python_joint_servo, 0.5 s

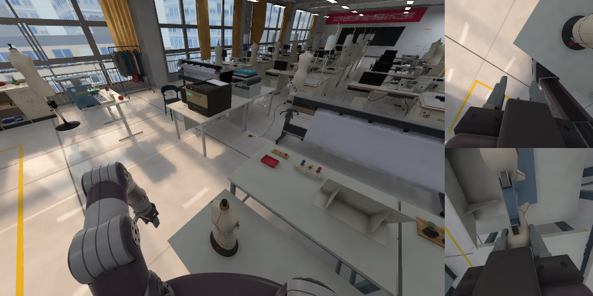R joints 109 77 18 46 0 39 -158, -106 -667 281, 0 1 -100, 75 -66 0, 42. L joints 30 33 37 89 1 21 -47, 386 374 400, 0 0 -100, -29 -96 0, 49. Torso joints 987. Base. Camera 26 0 1176, 79 2 -61, 3 -100 0
right.servo_j([1.905, 1.351, 0.311, 0.806, 0.000, 0.677, -2.750])
right.gripper.move(0.042)
left.servo_j([0.521, 0.579, 0.650, 1.551, 0.010, 0.365, -0.826])
left.gripper.move(0.049)
torso.move(0.987)
base.move(0.000, 0.000, 0.000)

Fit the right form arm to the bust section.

right.servo_j([1.905, 1.299, 0.325, 0.844, 0.001, 0.679, -2.752])
right.gripper.move(0.031)
